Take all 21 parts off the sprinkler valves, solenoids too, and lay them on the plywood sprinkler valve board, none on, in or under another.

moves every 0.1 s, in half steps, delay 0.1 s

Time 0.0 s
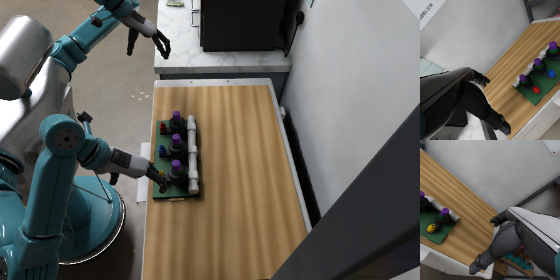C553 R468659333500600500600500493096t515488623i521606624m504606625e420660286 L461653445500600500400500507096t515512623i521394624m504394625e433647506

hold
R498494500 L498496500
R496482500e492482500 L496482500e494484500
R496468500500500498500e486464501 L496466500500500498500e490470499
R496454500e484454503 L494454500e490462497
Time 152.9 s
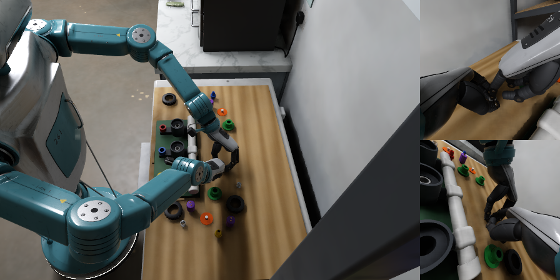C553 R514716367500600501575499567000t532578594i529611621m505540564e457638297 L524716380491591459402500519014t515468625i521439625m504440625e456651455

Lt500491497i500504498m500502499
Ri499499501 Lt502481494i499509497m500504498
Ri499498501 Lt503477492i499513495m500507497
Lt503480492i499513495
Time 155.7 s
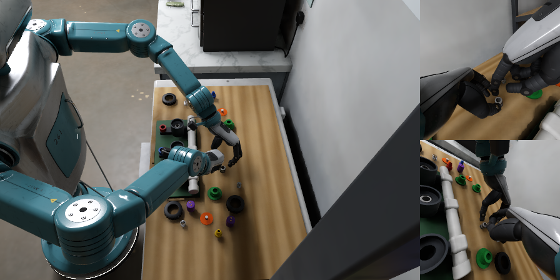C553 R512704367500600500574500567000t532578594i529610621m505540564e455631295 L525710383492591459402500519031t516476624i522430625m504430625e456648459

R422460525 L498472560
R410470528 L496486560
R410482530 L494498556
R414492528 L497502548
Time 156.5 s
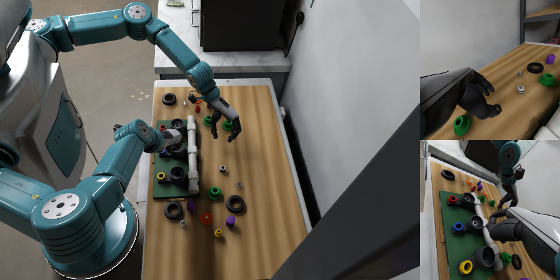C553 R480695378500600500575500567000t532578594i529610621m505540564e452623293 L524705404492591459402500519034t515478624i521429626m504429625e451644476

R484536505
R496532502
R500524500
R500516500
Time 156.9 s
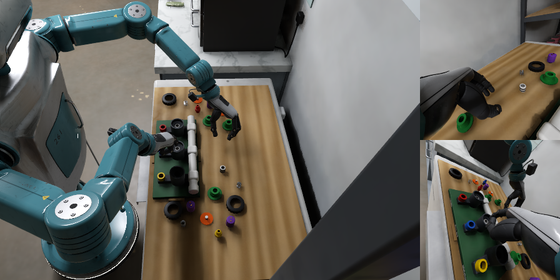C553 R475702380500600500575500567000t532578594i529610621m505540564e454628295 L524705405491591459402500519034t515478624i521429626m504429625e451644477

hold
hold
hold
R500506500
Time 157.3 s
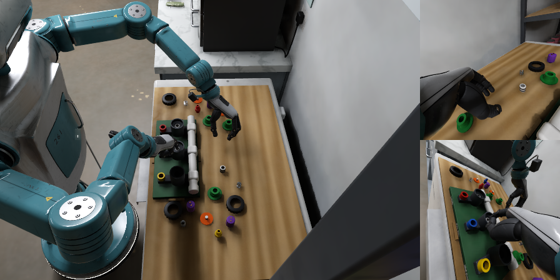C553 R475704380500600500575500567000t532578594i529610621m505540564e454629295 L524705405491591459402500519034t515478624i521429626m504429625e451644477

R500510500
R500512500
R500510500
R500512500e502498504
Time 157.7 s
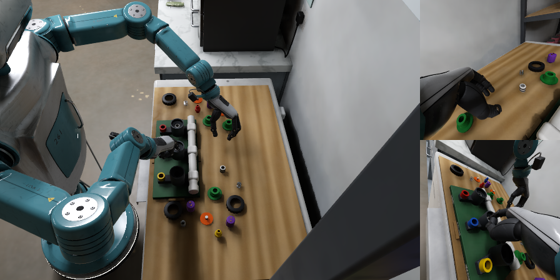C553 R475706380500600500575500567000t532578594i529610621m505540564e455630295 L524705405491591459402500519034t515478624i521429626m504429625e451644477

R500514500e503504508
R500516500
R500520498i500499501
R500518498
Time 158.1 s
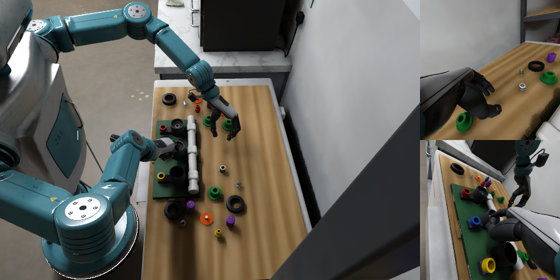C553 R475709380500600501575499567000t532578594i529611620m505540564e455632295 L524705405491591459402500519034t515478624i521429626m504429625e451645477

R498520500
R500520500
Ri500498501
Ri500498501
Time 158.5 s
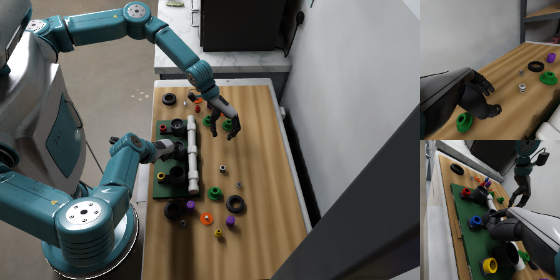C553 R475710380502600503574497567000t532578594i529611621m505540564e455634295 L523705405492591459402500519034t515478624i521429626m504429625e451645477

hold
Ri500498501
Ri500498501
hold
R500508498492500505500
R500498498i500498501
R500478500
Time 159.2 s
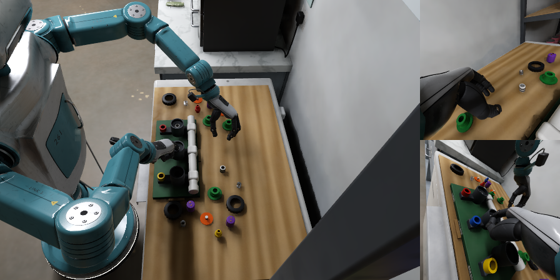C553 R475710380502600503574497567000t532578594i529610621m505540564e455634294 L523705405491591459402500519034t515478624i521429626m504429625e451645477

R500458500
R504436500
R516428503
R549446509
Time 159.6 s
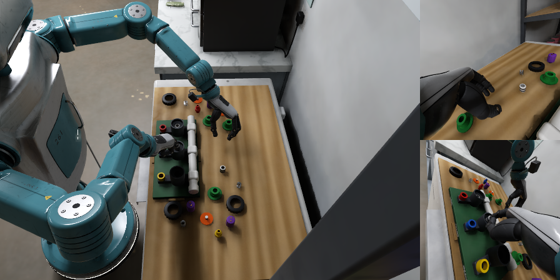C553 R476701380500600500574500567000t532578594i529608622m505540564e454627295 L524705405491591459402500519034t515478624i521429626m504429625e451645477

R583472518i500500499e504476524 L500502500
R599496521 L500506498
R599514521i500501499 L498510496
R591532518 L498518494
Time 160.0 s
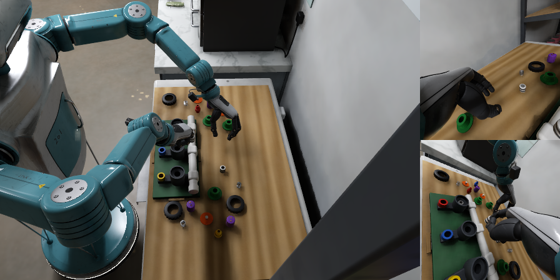C553 R491694383500600500574500567000t532578594i529608622m505540564e454621300 L524705405492591459402500519034t515478624i521429626m504429625e451644476

R583540516i500502500 L499522490
R565548512 L499526488
R547554509 L497528488
R530556504 L497526488
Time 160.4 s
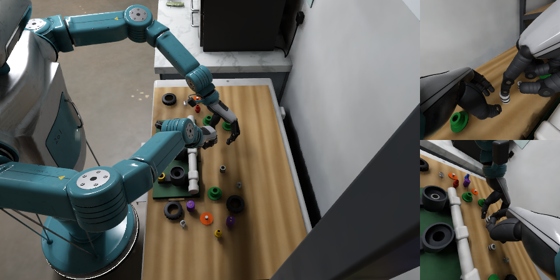C553 R508701386499600500574501567000t532578594i529610621m505540564e459629308 L523709403491591459402500520034t515478624i521429626m504429625e451647475

R514552501 L499522488
R504544500 L499518490e505504490
R500536500e503516508 L498516494e505502492
R500526500 L498512496
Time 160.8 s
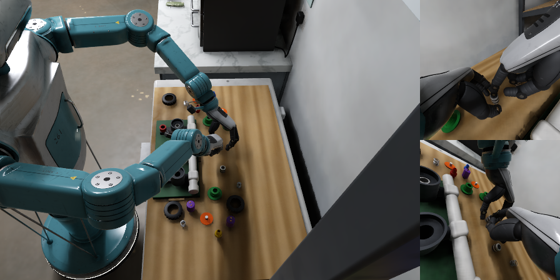C553 R512712387500600500574500567000t532578594i529610621m505540564e461637312 L523714401491591459402500519034t515478624i521429626m504429625e452649473

R502516500i500499500 L500506496
L500504498
hold
hold
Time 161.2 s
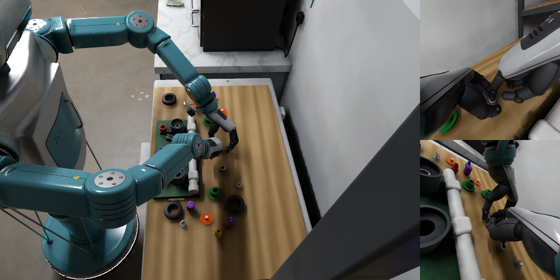C553 R513716387500600500574500567000t532578594i529611621m505540564e462638313 L523716400491591459402500520034t515478624i521429626m504429625e452650472

hold
Lt500496501i500506500m500504501
hold
Ri499498501 Lt500495500i500506499m500505500
Lt500494500i500506500m500506500
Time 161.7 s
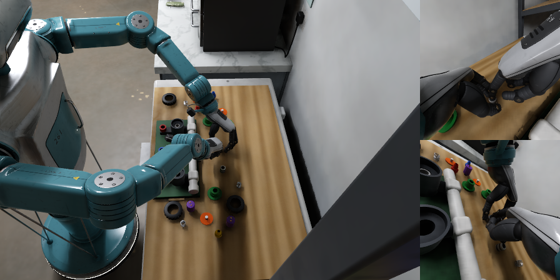C553 R513716387500600500574500567000t532578594i529611621m505540564e462638312 L523716400491591459402500520026t515474625i521434626m504432626e452650472

Lt500495500i500505500m500506500
Lt500495500i500505500m500505500
Lt500495500i500506500m500506500
Lt500499500i500502500m500506500
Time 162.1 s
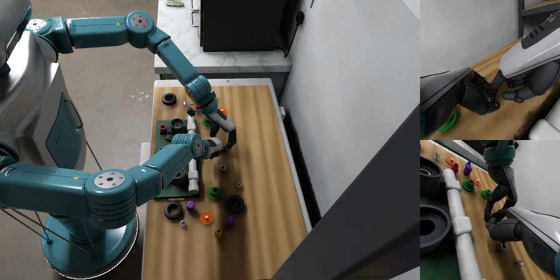C553 R513716387500600500574499567000t532578594i529610621m505540564e462638312 L523716400491591459402500519015t515469625i521440626m504439626e452650472

Ri499497501 Li500500499m500506500
Lt500493498i500506498m501502499
Lt501485496i500511497m501503498
R500500498 Lt501481494i499513496m501504497
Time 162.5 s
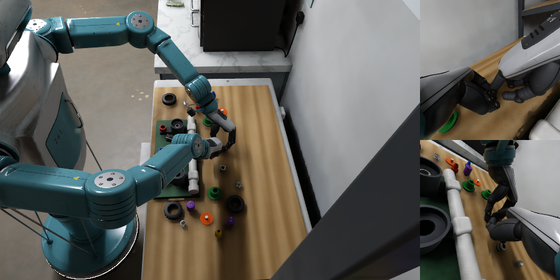C553 R513716387500600501574499567000t532578594i529610621m505540564e462638312 L523716400492591459402500519012t515469625i521441626m504442626e452650472

R498496498 Lm500505497
R500490498 Lt502482494m500506497
R500486500 Lt502481494i499512496
R500482500i500497501 Lt502479493i499514495
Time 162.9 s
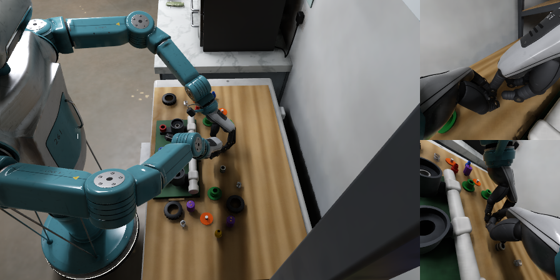C553 R513715386500600500574500567000t532578594i528610621m505540564e461638312 L523716400491591458402500520010t516467625i521443626m504442625e452650472

R500478502 Lt502477491i499515494m500506497
R500478500 Lt501476491
R500484500i501501500 Lt501477491m501507497
R500492500i501502499 Li498515494
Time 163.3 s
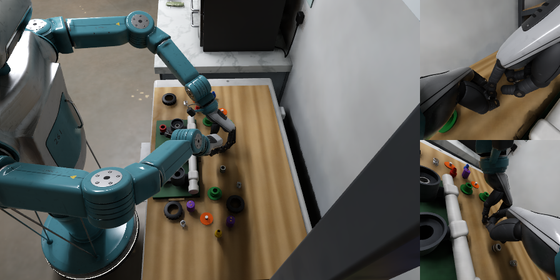C553 R513711387500600500574500567000t532578594i528607622m505540564e461635312 L523716400491591459402500520008t516466624i522443626m503442625e452650472

L500500500
hold
Ri500501500
Lt500489496i500508497m500504498
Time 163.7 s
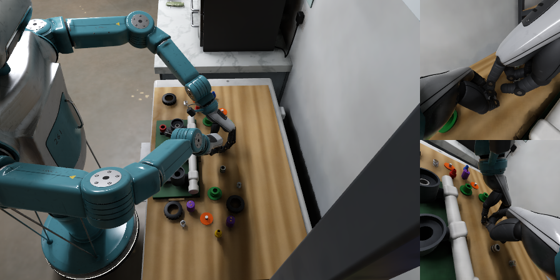C553 R513710387500600500574500567000t532578594i529609621m505540564e461635312 L523716400491591459402500519009t516466624i521443626m504442625e452650472

L500498500t500501500i501500500m500501500
Li500499500m500499500
Lt500501500i499498500m500498500
R500496500 L500496502t500501500i499498500m500497500
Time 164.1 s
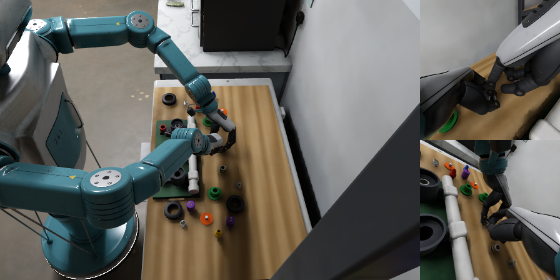C553 R513710387500600500574500567000t532578594i529610621m505540564e461635312 L523716400491591459402500519012t516468625i521441626m504441625e452649472

R500486500 L502488506t500502500i500498500m500497500
R496474502 L501474512t500508500i500490499m500491500
R488460505 L501460518t500510500i500488499m500489500
R471452512 L492454534t499507500
